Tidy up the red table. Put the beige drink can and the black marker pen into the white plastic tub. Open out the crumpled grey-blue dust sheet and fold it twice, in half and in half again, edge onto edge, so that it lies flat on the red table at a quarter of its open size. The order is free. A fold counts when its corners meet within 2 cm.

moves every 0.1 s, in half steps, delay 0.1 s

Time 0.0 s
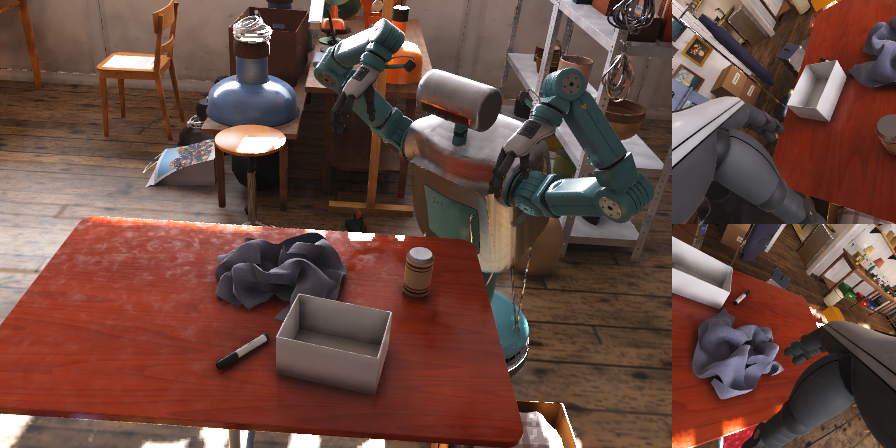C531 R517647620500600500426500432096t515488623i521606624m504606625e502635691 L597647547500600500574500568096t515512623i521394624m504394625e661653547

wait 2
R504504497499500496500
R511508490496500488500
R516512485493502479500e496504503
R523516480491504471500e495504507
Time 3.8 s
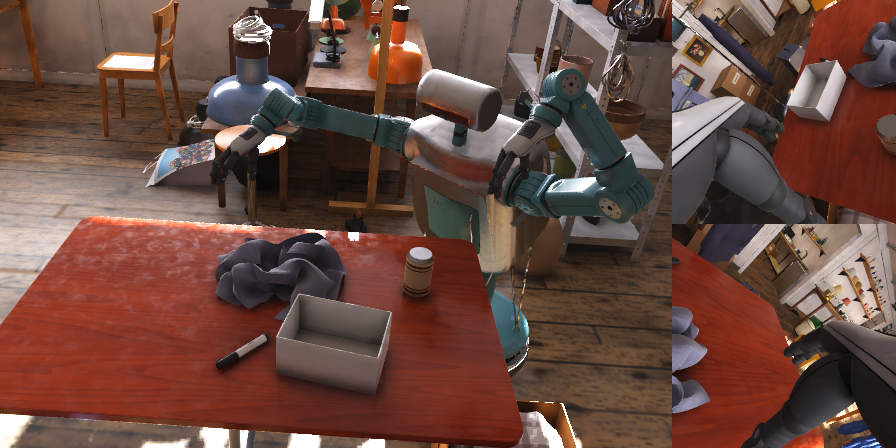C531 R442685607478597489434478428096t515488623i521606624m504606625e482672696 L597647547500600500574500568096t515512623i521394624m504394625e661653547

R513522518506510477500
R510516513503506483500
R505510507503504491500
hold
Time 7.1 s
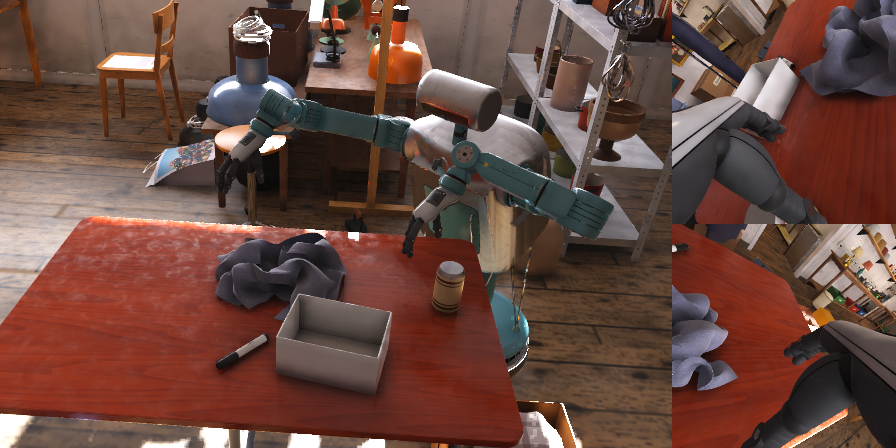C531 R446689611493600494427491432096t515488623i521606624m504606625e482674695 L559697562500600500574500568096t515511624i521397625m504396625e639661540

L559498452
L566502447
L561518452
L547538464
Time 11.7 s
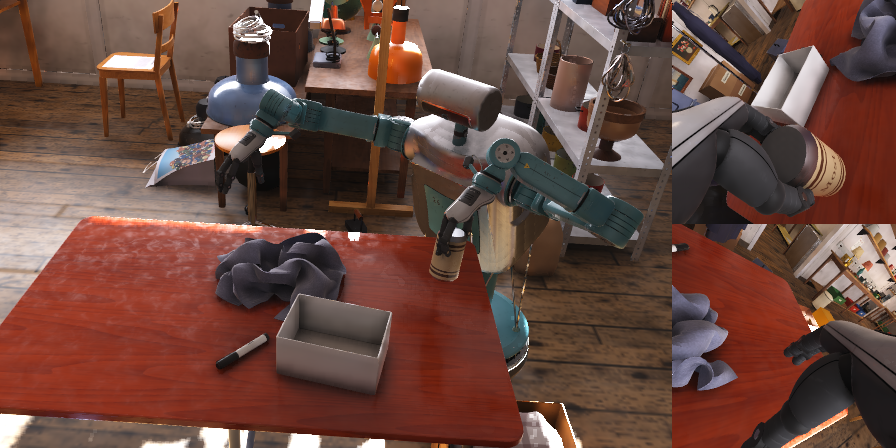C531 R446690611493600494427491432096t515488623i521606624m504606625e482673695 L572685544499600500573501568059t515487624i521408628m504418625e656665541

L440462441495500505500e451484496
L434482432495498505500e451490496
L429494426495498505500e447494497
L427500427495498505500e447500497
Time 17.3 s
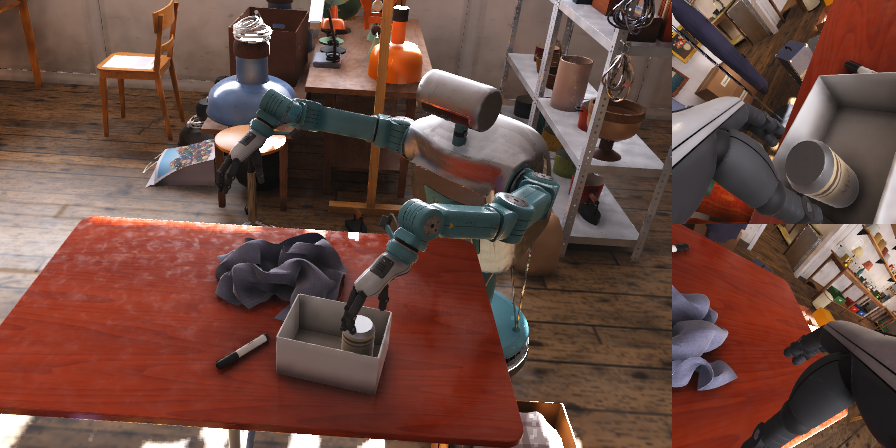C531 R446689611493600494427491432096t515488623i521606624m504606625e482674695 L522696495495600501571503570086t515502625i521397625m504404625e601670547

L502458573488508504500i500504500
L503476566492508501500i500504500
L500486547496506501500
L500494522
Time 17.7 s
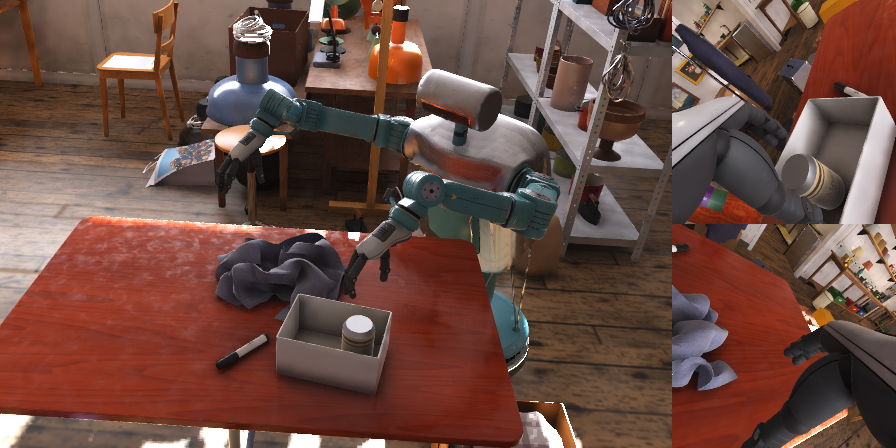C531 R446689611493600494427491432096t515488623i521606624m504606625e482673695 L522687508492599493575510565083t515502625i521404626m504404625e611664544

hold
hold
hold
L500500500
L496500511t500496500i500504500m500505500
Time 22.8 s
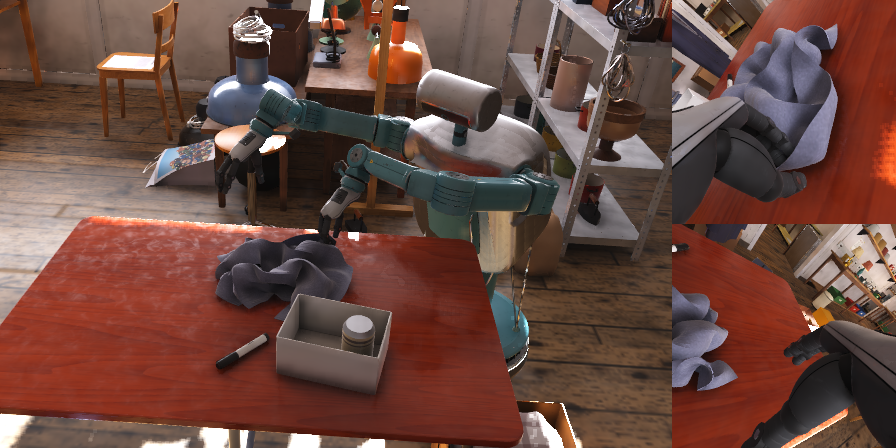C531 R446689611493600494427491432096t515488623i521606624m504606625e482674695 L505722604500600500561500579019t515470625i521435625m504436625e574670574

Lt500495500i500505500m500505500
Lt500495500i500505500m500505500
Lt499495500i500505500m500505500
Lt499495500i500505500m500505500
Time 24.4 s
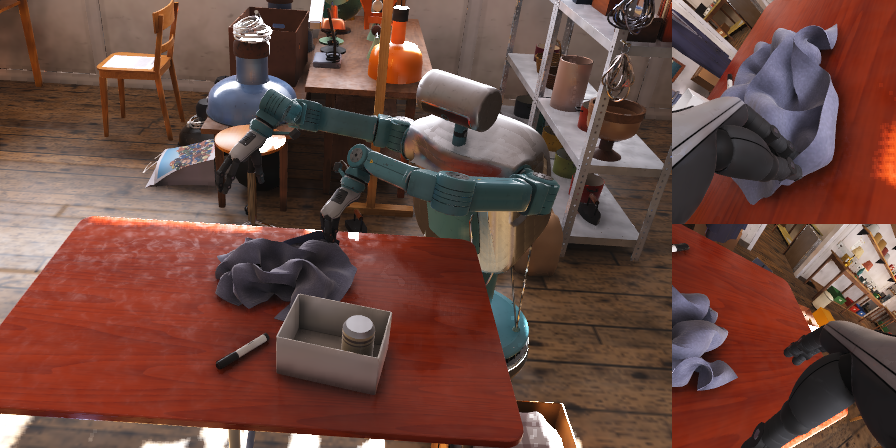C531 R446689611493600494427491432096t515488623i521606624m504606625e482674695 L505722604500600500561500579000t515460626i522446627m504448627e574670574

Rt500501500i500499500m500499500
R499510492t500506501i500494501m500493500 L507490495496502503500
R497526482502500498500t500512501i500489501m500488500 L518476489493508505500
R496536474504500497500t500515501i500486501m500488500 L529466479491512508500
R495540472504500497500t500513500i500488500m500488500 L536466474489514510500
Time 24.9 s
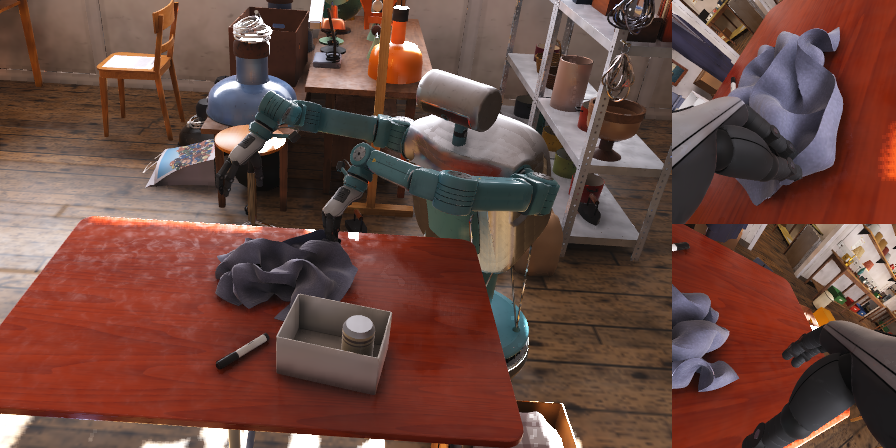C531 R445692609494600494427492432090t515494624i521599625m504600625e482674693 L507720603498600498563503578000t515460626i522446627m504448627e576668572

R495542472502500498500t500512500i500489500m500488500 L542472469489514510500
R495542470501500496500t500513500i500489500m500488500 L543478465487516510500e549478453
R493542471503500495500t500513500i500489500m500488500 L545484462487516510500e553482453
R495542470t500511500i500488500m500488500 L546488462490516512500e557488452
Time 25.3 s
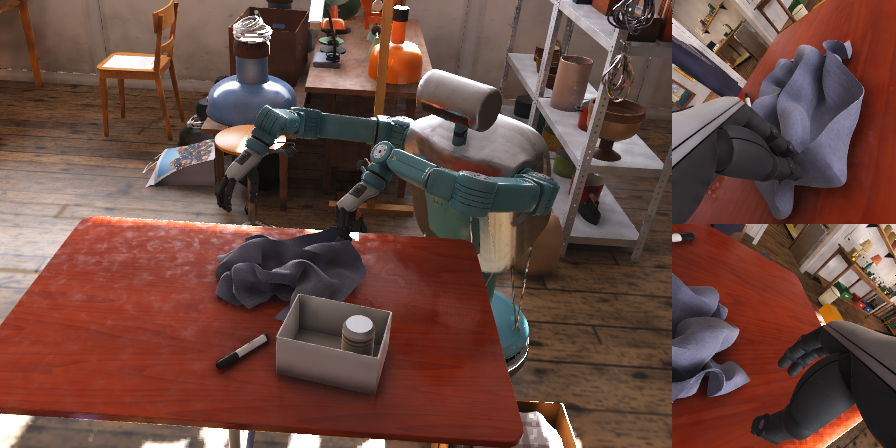C531 R444700603497600497427495432058t515511624i521583626m504584625e482678688 L515714596490599490570514570000t515460626i522446626m504448627e585664562

R495542472502500498500t500509500i500488500m500488500 L541492465491516510500
R494542473504500497500t500509500i500487500m500488500 L532496471491514508500
R495538472t500509500i500487500m500488500 L519496481495508505500
R496536474502500498500t500510500i500494500m500488500 L509498492498502502500
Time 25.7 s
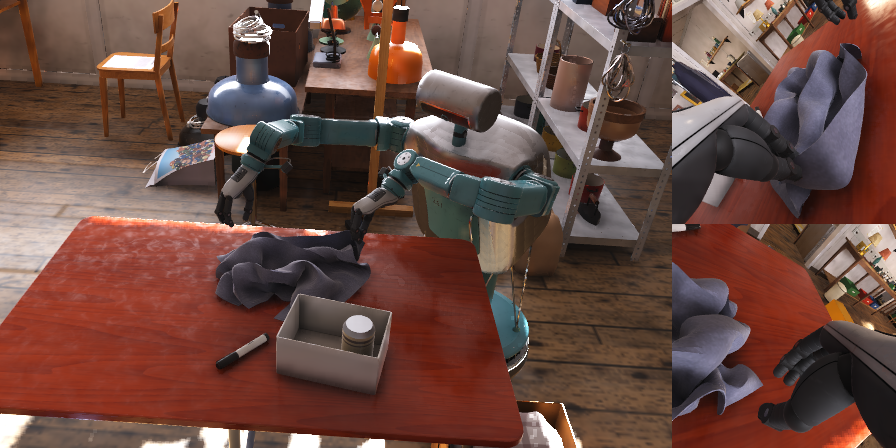C531 R443709597499600499427499432030t515523625i521568626m504569626e483681682 L523712588481597485576524560000t515460626i522447626m504448627e596662553

R497524484t500510500i500494500m500494500
R499510494t500504500m500496500
Rt500502500i500498500
Rt500505498i500495498m500497499
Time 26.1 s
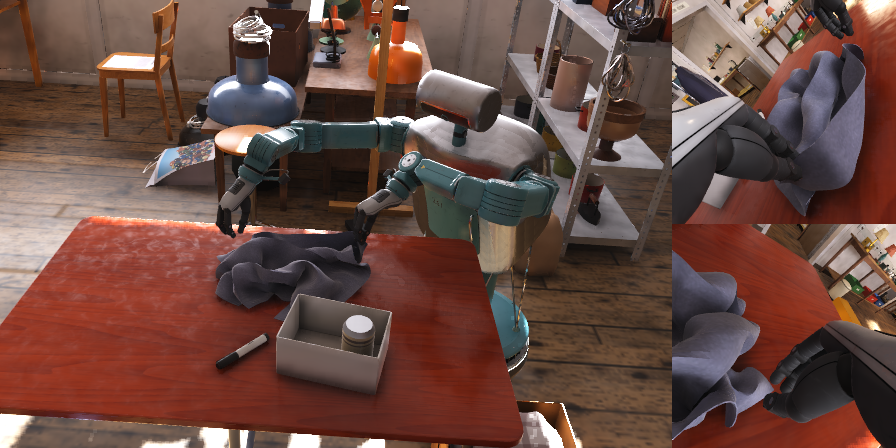C531 R443714594500600500427500432010t515534625i521559626m504559626e484683678 L524712587480597484576526559000t515460626i522447626m504448627e598662552

R500500500t500502500i500499500m500499500
hold
Rm500501500
hold
R498502498
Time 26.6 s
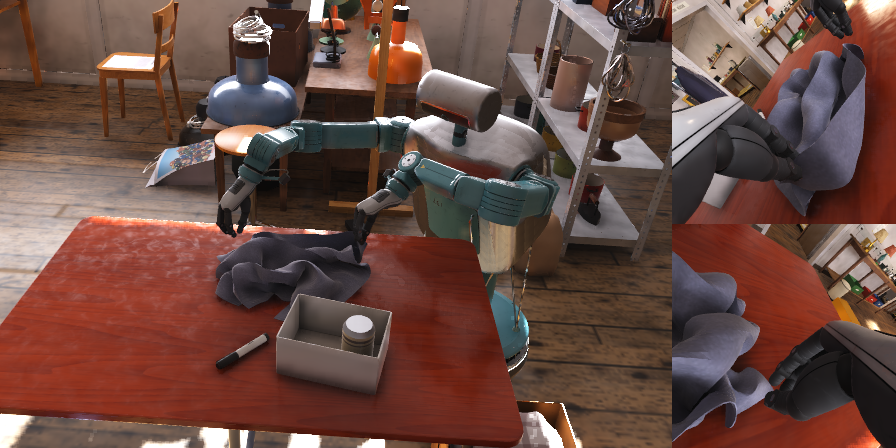C531 R443714594500600500427500432006t515536625i521557626m504557626e484683678 L524712587480597484576526559000t515460626i522447626m504448627e598662552

R492518485
R483538472
R483554468
R486562474e511518470
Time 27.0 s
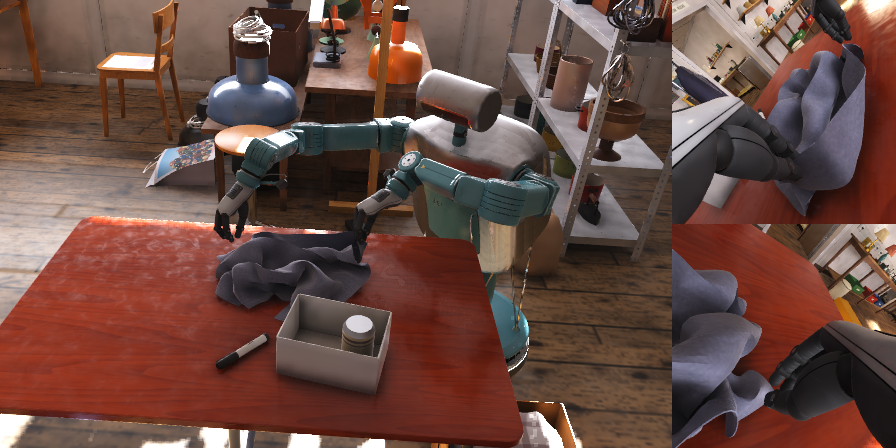C531 R441718591500600500427500432007t515536625i521558626m504557625e485684674 L524712587480597484576526559000t515460626i522447626m504448627e598662552

R492558485 L500500500
R498548498
R506530521
R511512543
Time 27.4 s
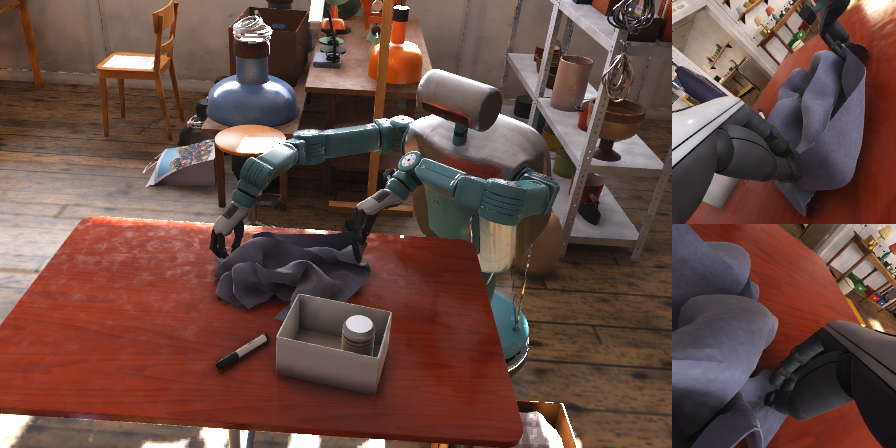C531 R439730588500600500427500432007t515536625i521557626m504557625e486689671 L524712587480597484576526559000t515460626i522447626m504448627e598662552

R513512557i500500499
R514512559
R514512559t499498500i500499499
R514512561
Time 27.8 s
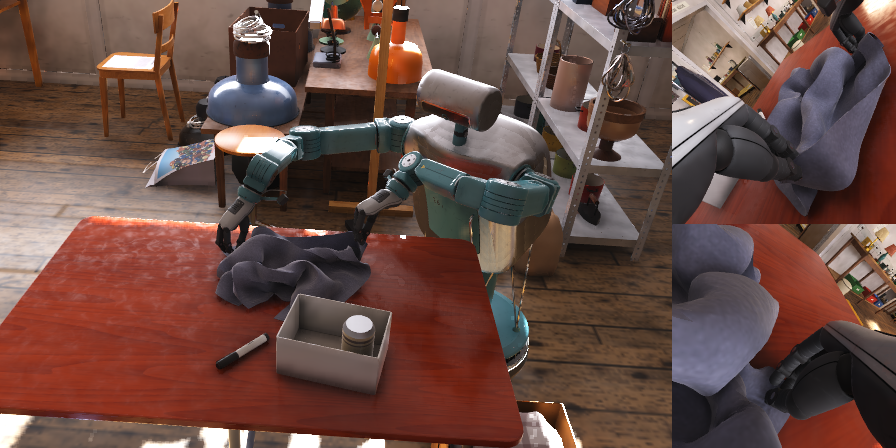C531 R442730597499600499427498432005t516538624i521559625m504558625e483690683 L524712587480597484576526559000t515460626i522447626m504448627e598662552

R514512561t498496501
R514512561i500497500
R514512561t498496501
R514512561e499496559
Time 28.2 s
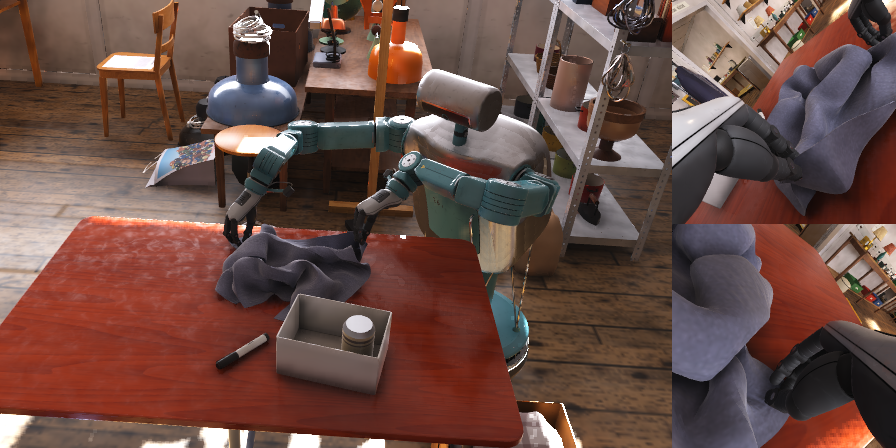C531 R445730608499600498427498432005t516538624i521559625m504557625e481691696 L524712587480597484576526559000t515460626i522447626m504448627e598662552

R514512561t498496501
R514512561
R516512560t498496501i499497499
R516510558
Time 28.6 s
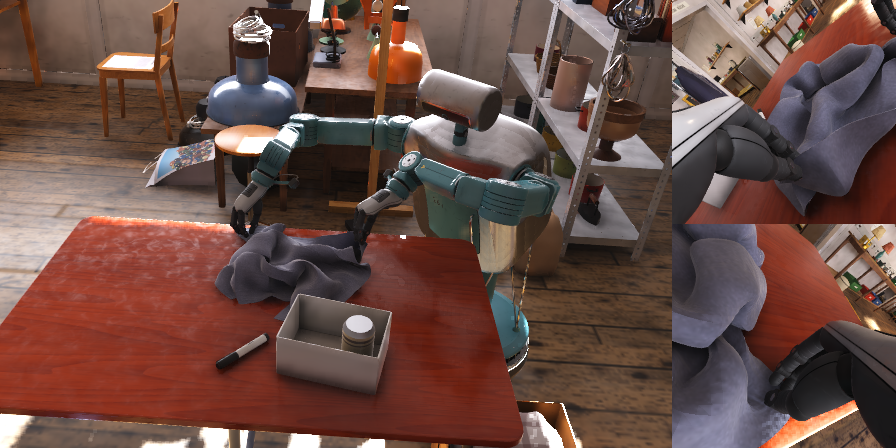C531 R448730620499600498427498432006t516537624i521558626m504557625e481690708 L524712587480597484576526559000t515460626i522447626m504448627e598662552

R513504555t497496501
R512494547
R510476537499496504500i500499499
R506458527491490510500t499499500i501502500
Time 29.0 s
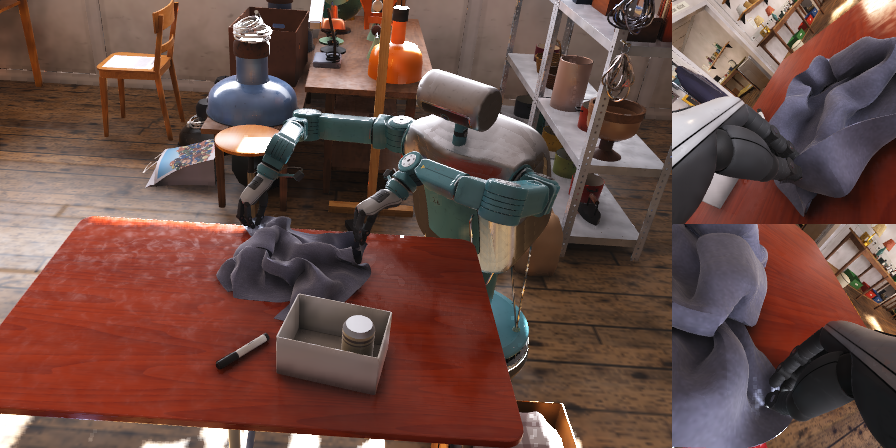C531 R451730630500600499427500432007t514535625i520555625m504557625e483690719 L524712587480597484576526559000t515460626i522447626m504448627e598662552

R509464529484484515500t501502500
R509484533481478517500t502503499
R510494537479476518500
R510496537477476518500
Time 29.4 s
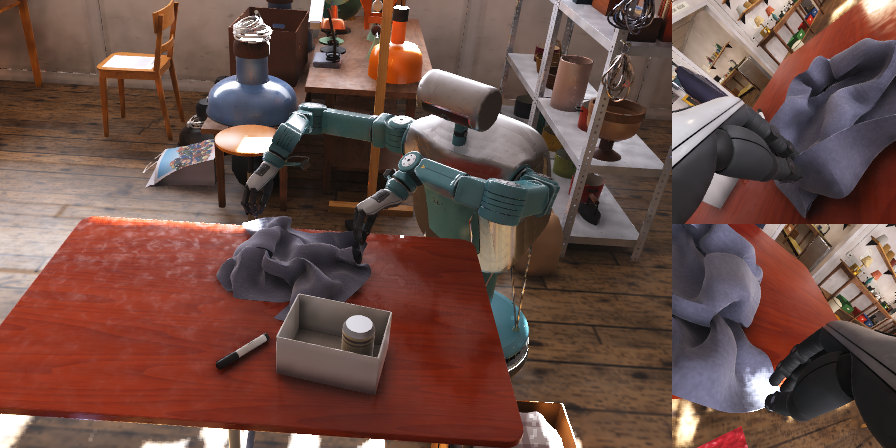C531 R452723636490599489435485425007t514535625i521557625m504557625e488689731 L524712587480597484576526559000t515460626i522447626m504448627e598662552

R510498537474476516500
R510500537474476514500
R510500537474476514500
R508498537474476512500
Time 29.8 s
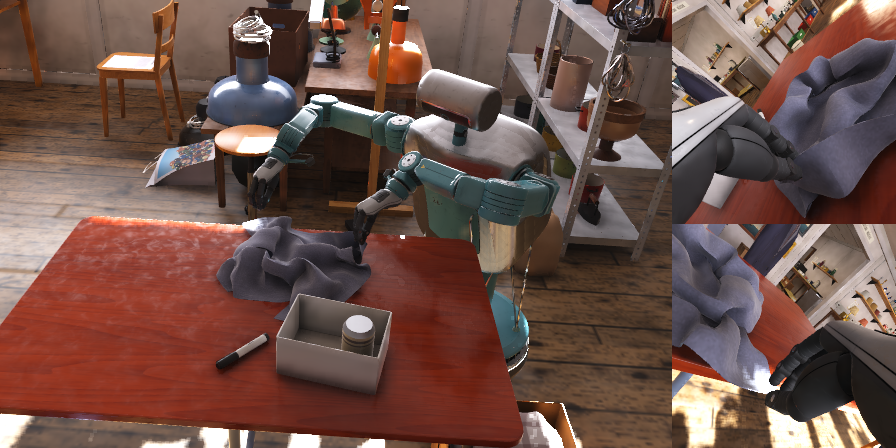C531 R454723643482593469452464420006t515536624i521557625m504557625e497688746 L524712587480597484576526559000t515460626i522447626m504448627e598662552

R507498529477480510500
R504498522481486507500
R503498518485488507500
R501500520487488506500e517510516 Le502500500
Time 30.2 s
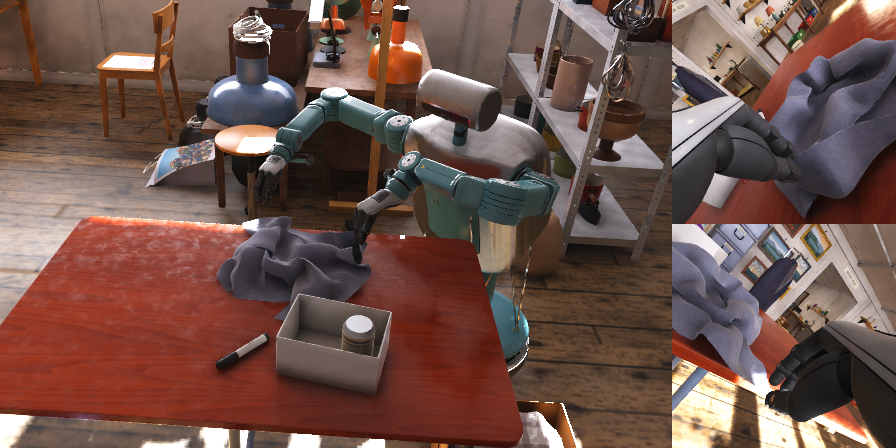C531 R456722649480585452467448421006t515536624i521557625m504557625e505686755 L524712587480597484576526559000t515460626i522447626m504448627e598662552

R502502522487488506500e517518516
R503500520485486505500e519526515 Le500504500
R504500522483486505500e518532513 Le500502500
R505494519481486505500e516536512 Le502500500
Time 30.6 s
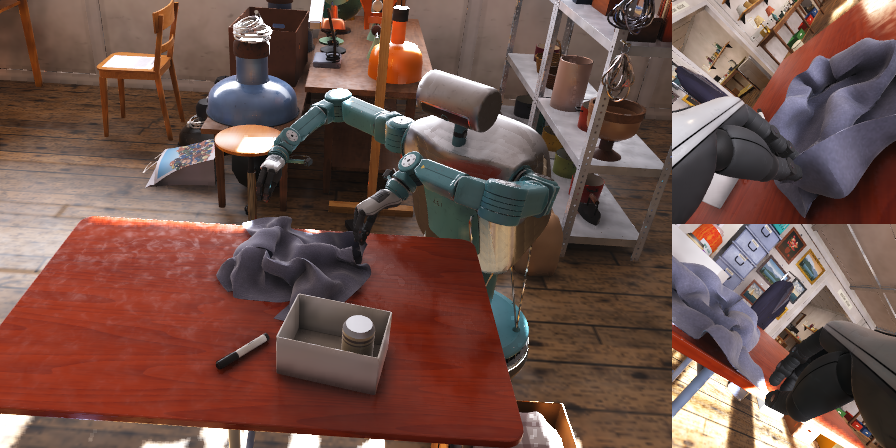C531 R456722653481579442475439425006t515536624i521557625m504557625e509689758 L524712587480597484576526559000t515460626i522447626m504448627e597663552

R505498517483486505500e515540508
R504500512488490504500e509534503 Le500498502
hold
hold
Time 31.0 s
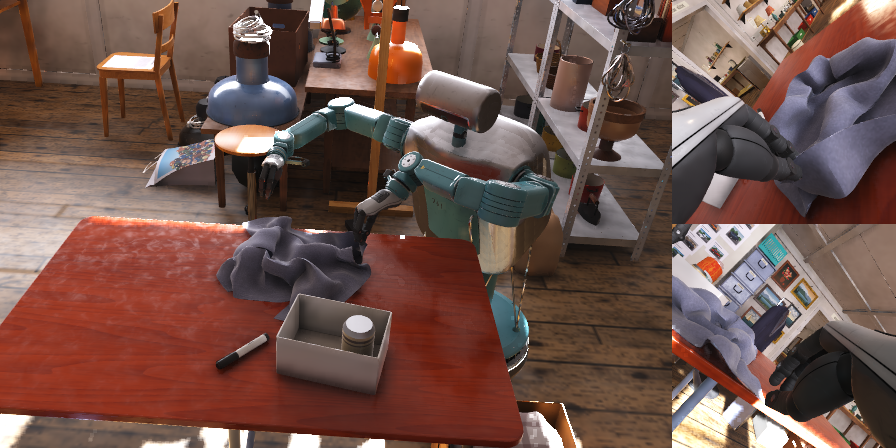C531 R457721656484571431484430431006t515536624i521557625m504557625e512697760 L524712587480597484576525559000t515460626i522447626m504448627e597663552

hold
hold
R500498500
hold
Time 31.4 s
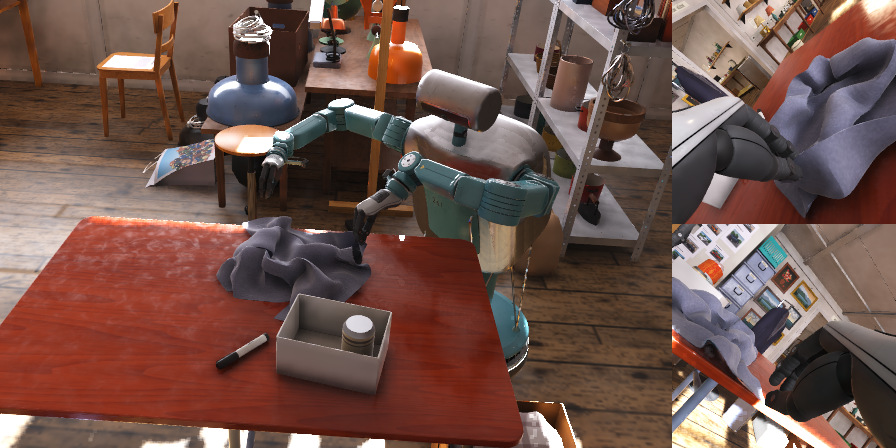C531 R457721657485571431485429431006t515536624i521557625m504557625e512697760 L524712587480597484576526559000t515460626i522447626m504448627e598662552

hold
hold
R500500500500498500500
R498496500500498502500
R496492499503498504500
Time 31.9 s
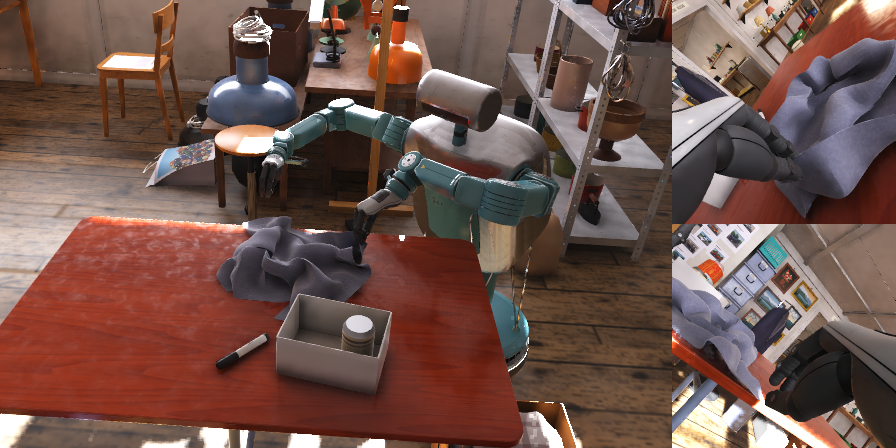C531 R457721656485571431485429431006t515536624i521557625m504557625e512697760 L524712587480597484576526559000t515460626i522447626m504448627e598662552

R493488497505496507500
R491484495506494509500
R489480494506492511500e482478491
R489476492506490513500e482476489
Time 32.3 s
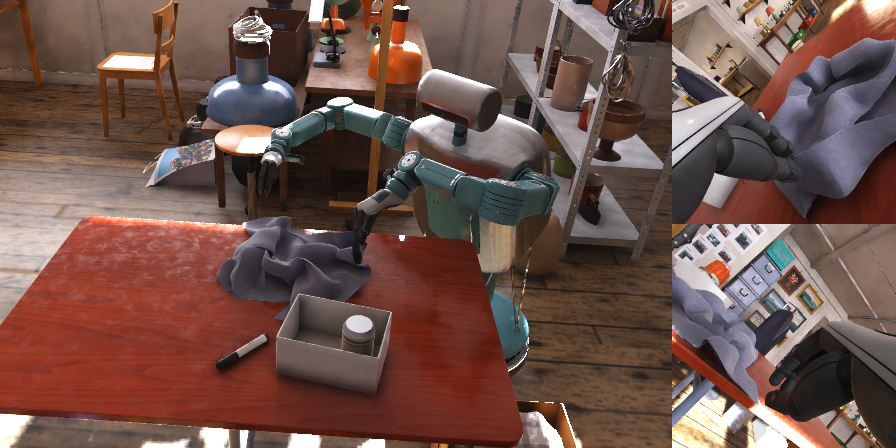C531 R456718656484572433490431428006t515536624i521557625m504557625e510695759 L524712587480597484576526559000t515460626i522447626m504448627e598662552

R490474487508488513500e477476485
R491470481508486513500e474480480
R492468475508484515500e472482476
R493468471507484515500e471482472
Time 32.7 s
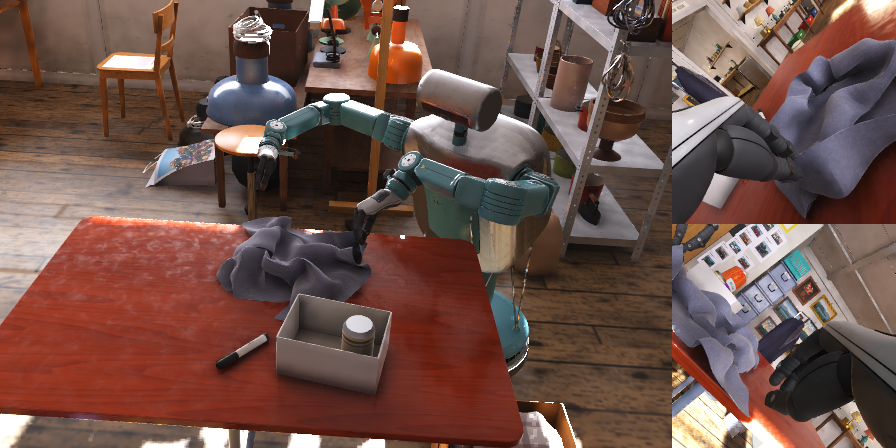C531 R453713654483574435503435424006t515536624i521557625m504557625e506690756 L524712587480597484576526559000t515460626i522447626m504448627e598662552

R497466468507482515500e471482468
R500466464504480513500e468486465
R501470459504480512500
R503474457502480510500
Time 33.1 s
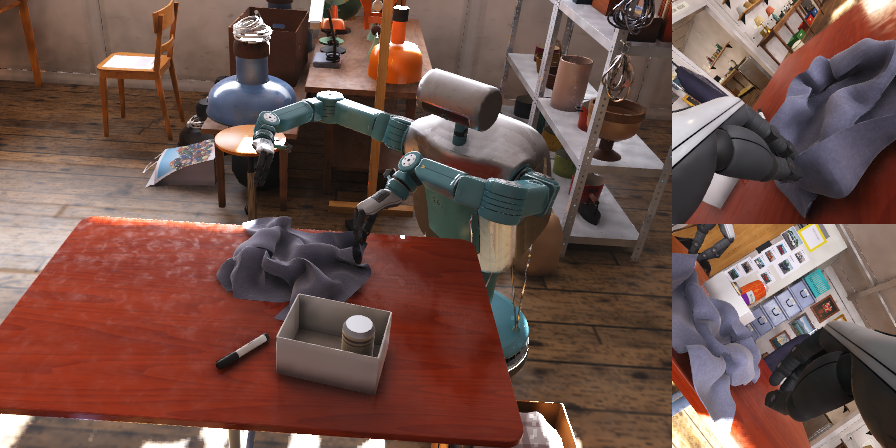C531 R453706647483575436520439423006t515536624i521557625m504557625e499687749 L524712587480597484576526559000t515460626i522447626m504448627e598662552

R505474457500480510500
R505480459497480507500 L500500500
R504486463494482503500
R503490469494484499500e476582455
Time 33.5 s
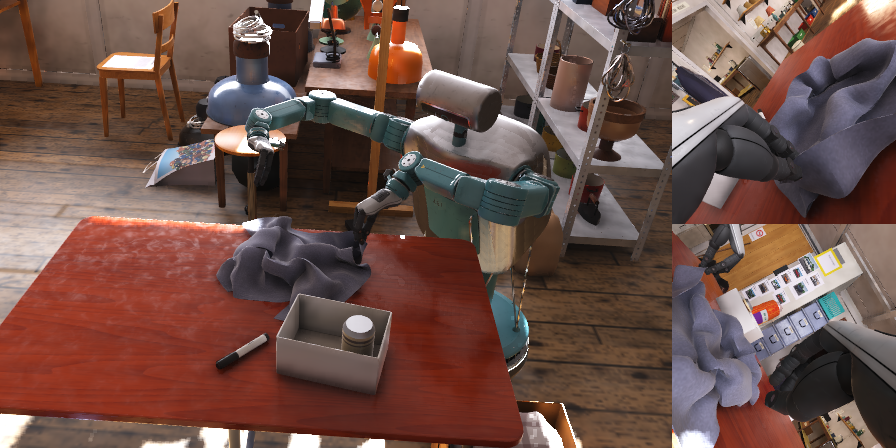C531 R453701638488574434535441427006t515536624i521557625m504557625e493683740 L524712587480597484576526559000t515460626i522447626m504448627e597662552

R502494475493486497500e478602453
R492506485490488491500e482616452
R479518497486492486500e488620453
R471528511483496483500e498616460
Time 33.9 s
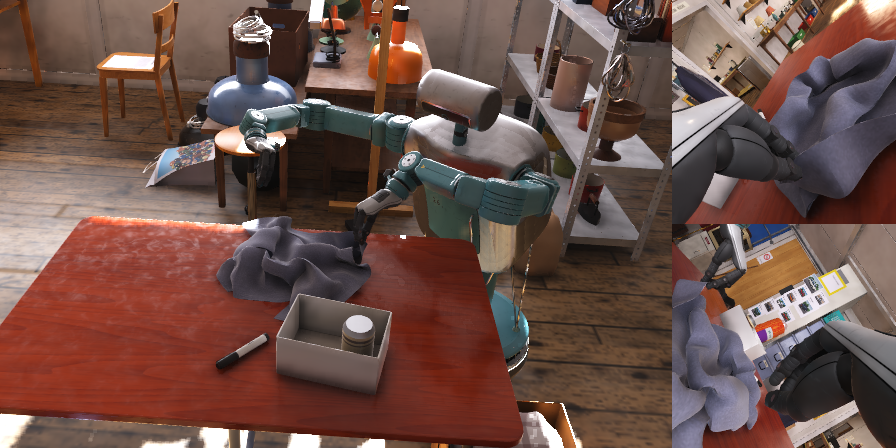C531 R456698631495573431544440433006t515536624i521557625m504557625e489690733 L524712587480597484576526559000t515460626i522447626m504448627e598662552

R469532523483498481500e507602466
R472538529485502480500e512582476
R476538528489504482500e516562485
R479540534491504483500e516556489
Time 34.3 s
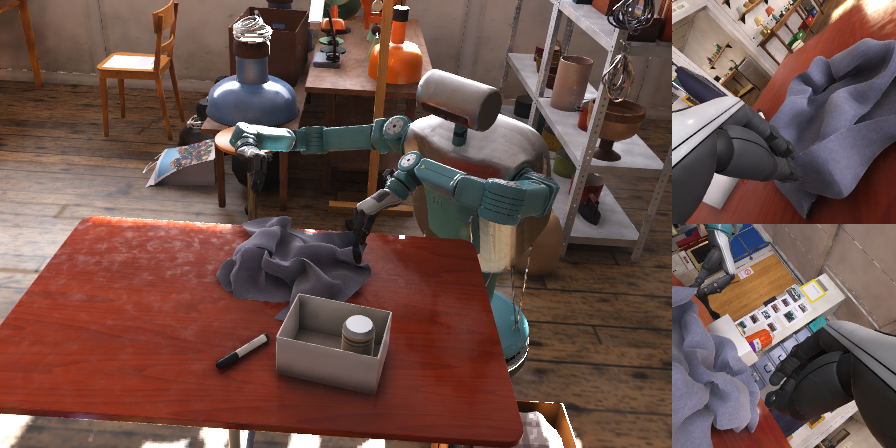C531 R451704634505565424537428441006t515536624i521557625m504557625e489710726 L524712587480597484576526559000t515460626i522447626m504448627e598662552

R480546538491506483500e519554493
R480550542491506483500e524550498
R485550545493508483500e524544500
R487550543495508483500e525540502
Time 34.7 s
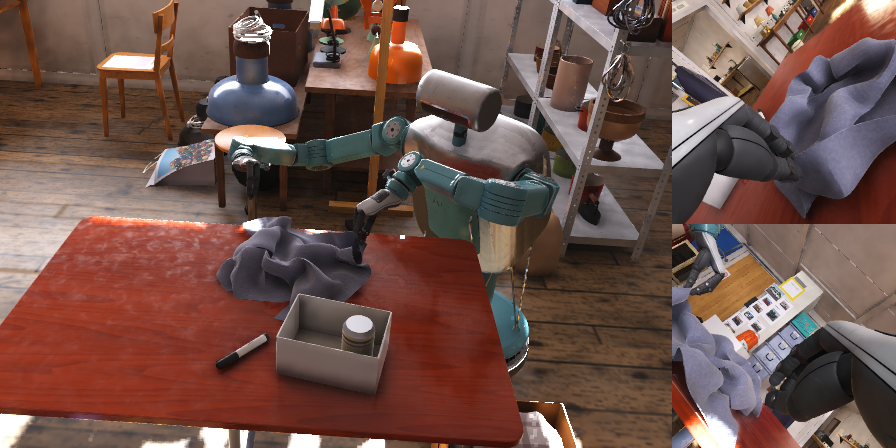C531 R447714642509559419525420445006t515536624i521557625m504557625e494721725 L524712587480597484576526559000t515460626i522447626m504448627e598662552

R490546540495508485500e523534502
R492542538496506488500e521530503
R495536533498506490500e517524503
R496530527499504492500e515518504
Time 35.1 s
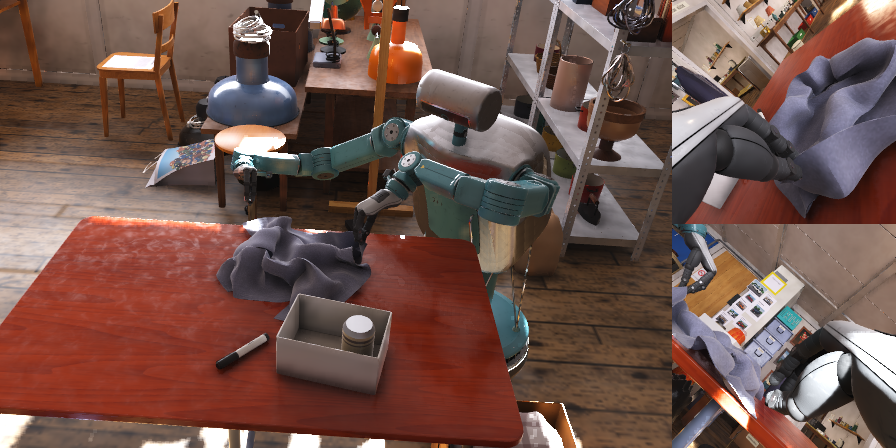C531 R445723651511554417513416447006t515536624i521557625m504557625e499729725 L524712587480597484576526559000t515460626i522447626m504448627e598662552

R499520520499504494500e509510505
R500512512e506506501
hold
hold
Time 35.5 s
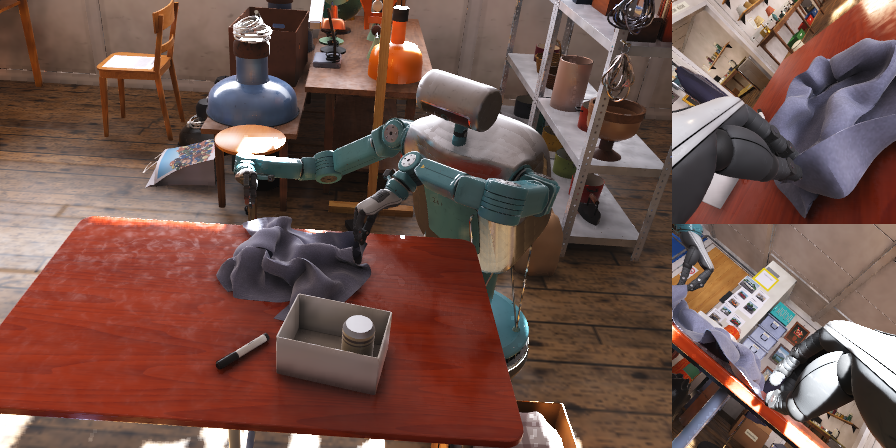C531 R445728655511553416507415448006t515536624i521557625m504557625e501732726 L524712587480597484576526559000t515460626i522447626m504448627e598662552

hold
R502502486t500497500i500503500m500503500
R503506471t500491500i500509500m500509500
R506508465t500486500i500514500m500514500
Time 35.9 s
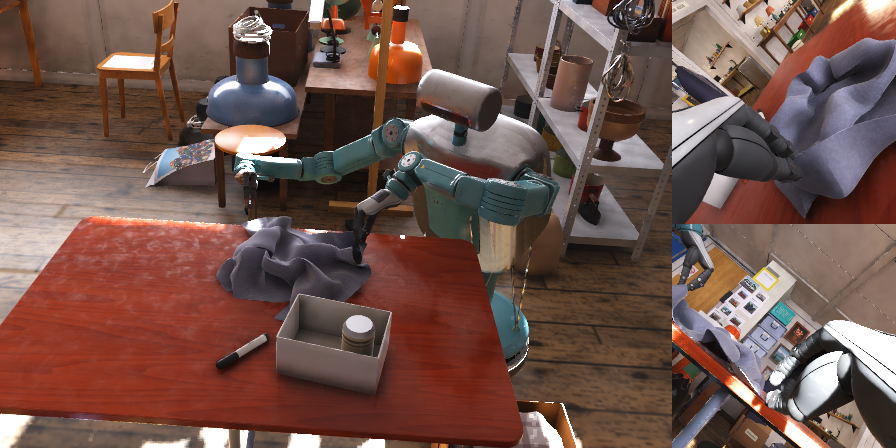C531 R445728654511553416507415447007t515536624i521558625m504558625e501732725 L524712587480597484576526559000t515460626i522447626m504448627e598662552

R506508465t500487500i500513500m500512500
R504508463
R504508463m500503500
R504508465
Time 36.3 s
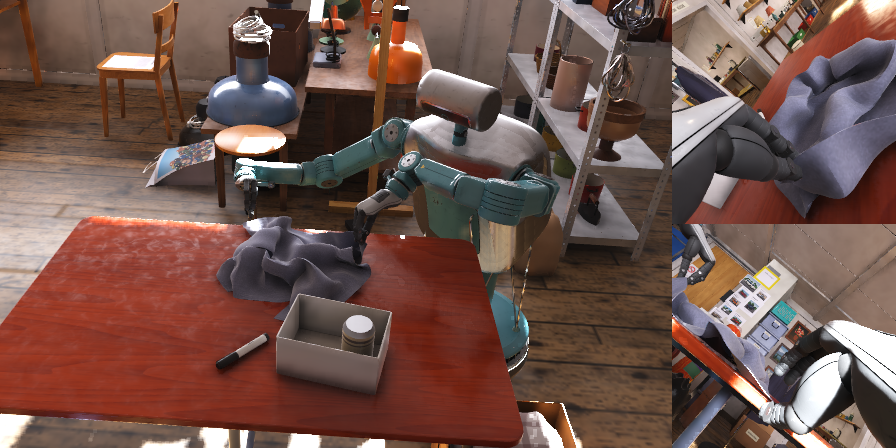C531 R446730647511553416508415447036t515522624i521572625m504572625e501734722 L524712587480597484576526559000t515460626i522447626m504448627e598662552

R505506467
R505506469
R505506471
R504506473
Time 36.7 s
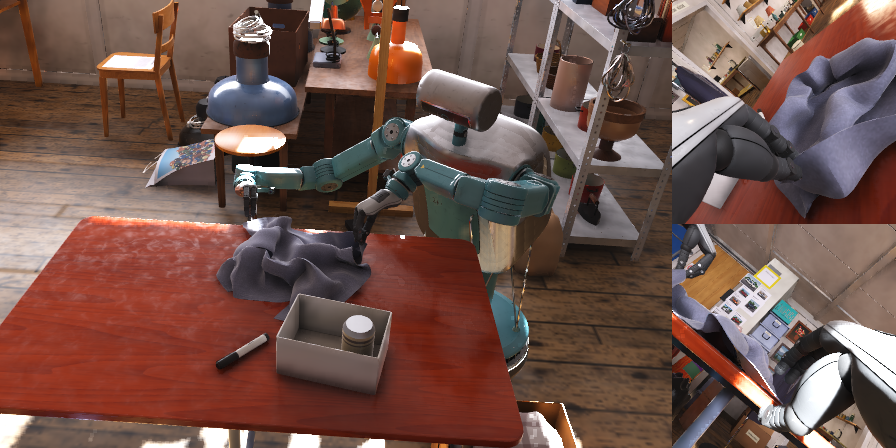C531 R447732639511553416507415447038t515520624i521573625m504573625e501735718 L524712587480597484576526559000t515460626i522447626m504448627e598662552

R504504477
R502504486
hold
hold
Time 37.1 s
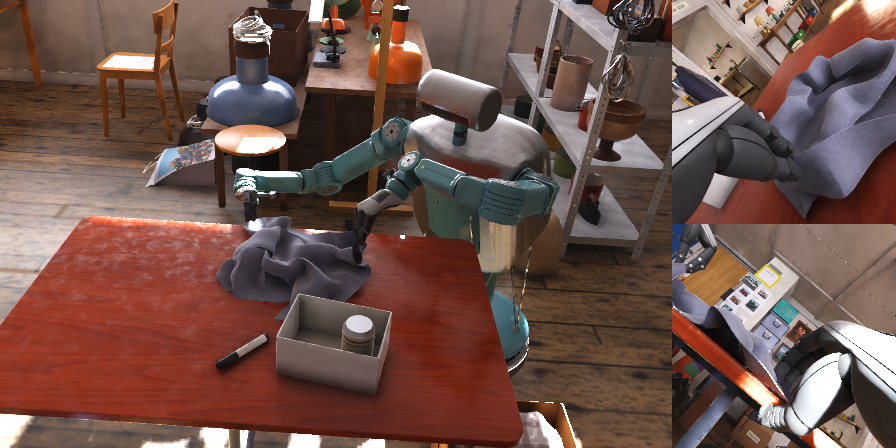C531 R447733635511553416507415447038t515520624i521573625m504573625e501736715 L524712587480597484576526559000t515460626i522447626m504448627e598662552

hold
Rt501503500i500498500m500497500
R500500500t501505500i500496500m500495500
hold
Rt500504500i500496500m500495500
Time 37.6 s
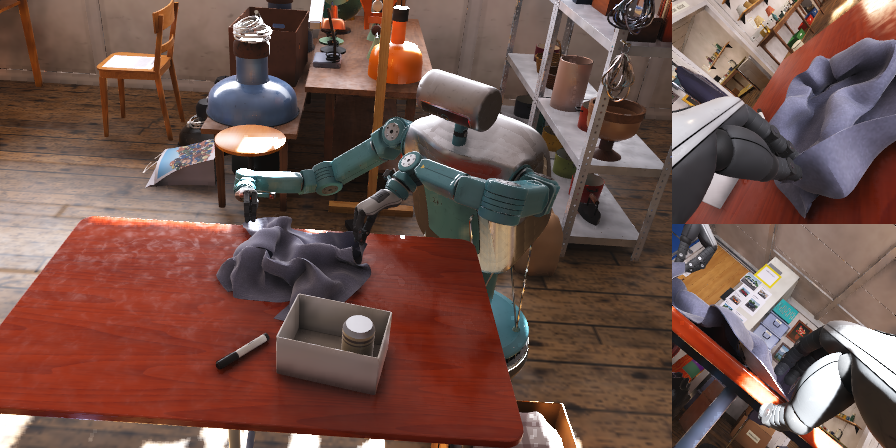C531 R447733635511553416507415447033t515523624i521572625m504571625e501736715 L524712587480597484576526559000t515460626i522447626m504448627e598662552

Rt500503500i500497500m500495500
Rt500503500i500497500m500495500
Rt500503500i500497500m500495500
Rt500503500i500497500m500495500
